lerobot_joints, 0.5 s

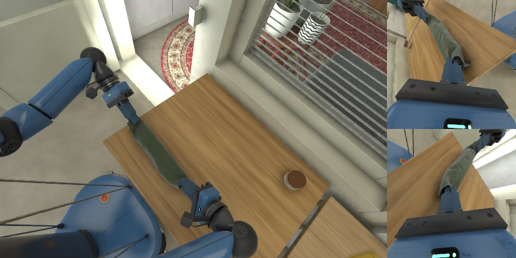R joints 19 -5 99 57 -108 23, 388 -135 69, 0 84 -54, 50 47 73, 2. L joints 20 -4 98 56 -109 23, 389 140 70, 0 -84 -54, -51 47 -72, 2. Torso joints 688. Base. Camera 293 -200 679, 35 27 -90, 76 -65 9
{"right_j1.pos": 19.2, "right_j2.pos": -4.9, "right_j3.pos": 98.6, "right_j4.pos": 56.6, "right_j5.pos": -108.0, "right_j6.pos": 22.5, "right_grip.pos": 2, "left_j1.pos": 19.9, "left_j2.pos": -4.5, "left_j3.pos": 98.4, "left_j4.pos": 56.4, "left_j5.pos": -108.7, "left_j6.pos": 22.6, "left_grip.pos": 2, "t1.pos": 687.7, "forward.pos": 0.0, "left.pos": 0.0, "turn_left.pos": 0.0}

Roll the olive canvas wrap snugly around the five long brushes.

{"right_j1.pos": 18.9, "right_j2.pos": -4.3, "right_j3.pos": 102.1, "right_j4.pos": 57.8, "right_j5.pos": -110.1, "right_j6.pos": 29.6, "right_grip.pos": 0, "left_j1.pos": 19.7, "left_j2.pos": -4.0, "left_j3.pos": 101.9, "left_j4.pos": 57.6, "left_j5.pos": -111.0, "left_j6.pos": 29.3, "left_grip.pos": 3, "t1.pos": 687.8, "forward.pos": 0.0, "left.pos": 0.0, "turn_left.pos": 0.0}
